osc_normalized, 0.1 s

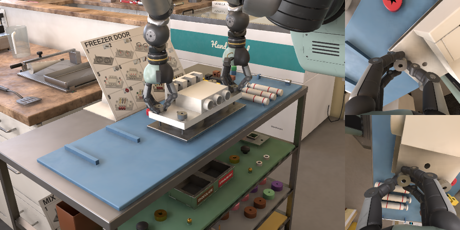R 443 -152 92, 0 0 -100, 96 28 0, 16, tips 0 -15 144, 23 6 144, 0 19 148, -23 6 144. L 538 136 93, 1 0 -100, -73 -68 0, 16, tips 0 13 143, 23 -4 144, 0 -20 148, -23 -8 144. Base. Camera -230 931 566, 61 -67 -42, -75 -66 -4

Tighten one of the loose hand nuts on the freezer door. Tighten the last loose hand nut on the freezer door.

[0.002, 0.002, 0.000, 0.006, 0.005, -0.002, 0.98, 0.000, -0.047, 0.018, 0.000, 0.012, 0.000, 0.000, 0.049, 0.014, 0.000, 0.013, 0.000, 0.000, 0.000, 0.000, 0.000, 0.000, 0.000, 0.97, 0.000, 0.048, 0.016, 0.000, 0.000, 0.000, 0.000, -0.050, 0.015, 0.000, -0.007, 0.000, 0.000, 0.000, 0.000]
